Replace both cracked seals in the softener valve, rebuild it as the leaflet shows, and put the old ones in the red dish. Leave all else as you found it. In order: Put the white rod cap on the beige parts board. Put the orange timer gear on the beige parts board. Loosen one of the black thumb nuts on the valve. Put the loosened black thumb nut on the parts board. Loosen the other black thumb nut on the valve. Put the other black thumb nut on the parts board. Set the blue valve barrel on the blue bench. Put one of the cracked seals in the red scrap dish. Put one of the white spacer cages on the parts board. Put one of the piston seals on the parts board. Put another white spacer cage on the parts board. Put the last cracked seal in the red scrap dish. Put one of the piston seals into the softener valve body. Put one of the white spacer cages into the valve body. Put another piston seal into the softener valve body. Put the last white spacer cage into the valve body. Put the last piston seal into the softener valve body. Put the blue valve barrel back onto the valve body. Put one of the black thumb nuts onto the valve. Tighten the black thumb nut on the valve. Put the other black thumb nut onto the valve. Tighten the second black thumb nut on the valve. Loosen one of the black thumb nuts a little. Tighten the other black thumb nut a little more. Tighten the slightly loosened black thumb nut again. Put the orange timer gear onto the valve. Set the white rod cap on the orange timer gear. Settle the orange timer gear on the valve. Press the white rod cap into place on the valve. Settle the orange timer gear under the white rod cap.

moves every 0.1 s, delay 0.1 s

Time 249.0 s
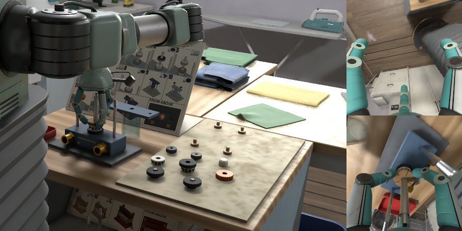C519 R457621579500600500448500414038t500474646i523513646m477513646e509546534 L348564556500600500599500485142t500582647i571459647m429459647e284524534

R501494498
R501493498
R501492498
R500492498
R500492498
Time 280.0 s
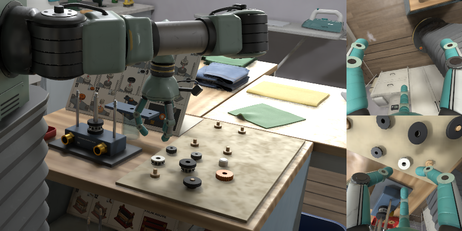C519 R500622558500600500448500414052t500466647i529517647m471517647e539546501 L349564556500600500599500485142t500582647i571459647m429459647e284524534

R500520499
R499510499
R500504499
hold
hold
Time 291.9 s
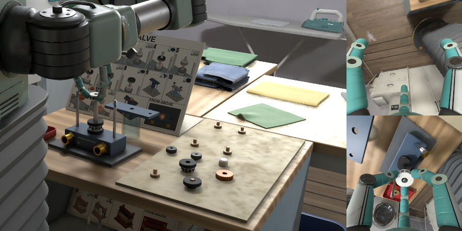C519 R457603579500600500448500414030t500478646i520512646m480512646e510535533 L348564556500600500599500485142t500582647i571459647m429459647e284524534

R501504499
R501505498
R501505498
R501506498
R501506498
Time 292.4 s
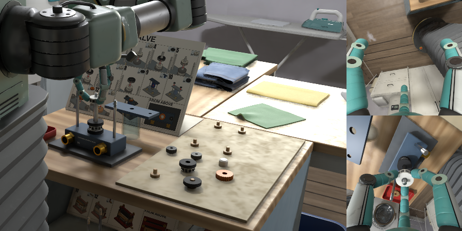C519 R457605579500600500448500414030t500478646i520512646m480513646e510537533 L348564556500600500599500485142t500582647i571459647m429459647e284524534

R501506498i485493493m514493493
R501506498t500509497i484493493m515492493
R501506498t500508497m514493493
R501506498i485494493
R501505498
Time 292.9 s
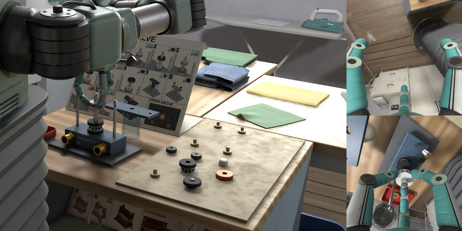C519 R457609579500600500448500414030t500478646i520512646m480512646e510539533 L348564556500600500599500485142t500582647i571459647m429459647e284524534

R501505498
R501505498
R501506498
R501506499t500509496i485493493m516493493
R501506499t500511496i483492492m518492492
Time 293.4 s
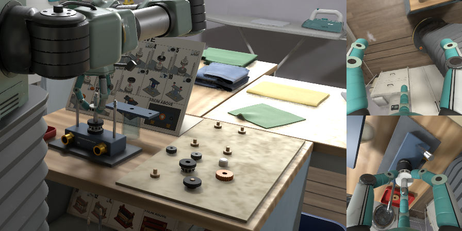C519 R457612579500600500448500414030t500478646i519512646m479512646e510541533 L348564556500600500599500485142t500582647i571459647m429459647e284524534

R501506499t500512495i481491491m520491491
R501506499t500508497i486493494m515494494
R501506498
R501505498
R501505498m516494493
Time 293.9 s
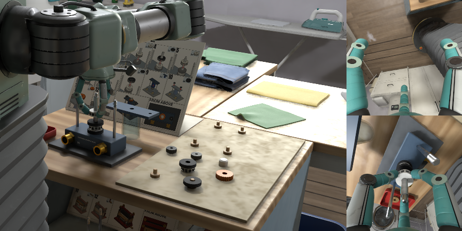C519 R457615579500600500448500414030t500479646i520512646m479512646e510543533 L348564556500600500599500485142t500582647i571459647m429459647e284524534

R501505498t500509496i485493493m517493493
R501506498t500511496i483491492m518492492
R501506498t500512494i481490490m520491490
R501505498i480490490m521490490
R501503498t500513495
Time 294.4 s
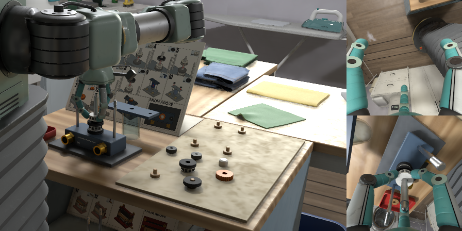C519 R457618579500600500448500414029t500479646i519512646m480512646e510545534 L348564556500600500599500485142t500582647i571459647m429459647e284524534

R501502498t500512495
R502502499
R502503499
hold
R501499499t500512495i483490491m517490491
